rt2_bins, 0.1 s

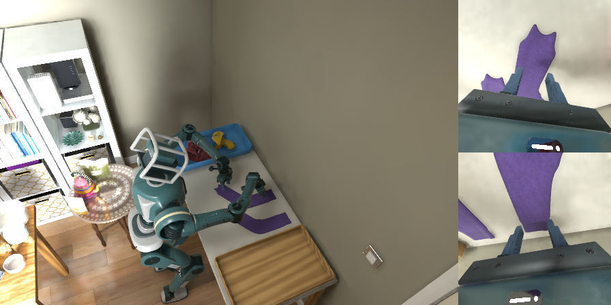R 638 -2 832, 38 4 -92, -11 99 0, 49. L 447 122 832, 8 -11 -99, 79 62 0, 47. Base. Camera -39 -993 2451, 28 62 -73, 93 -36 4

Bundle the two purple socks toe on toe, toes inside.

0 131 128 121 128 128 128 139 128 128 121 128 128 128 141 128 128 128
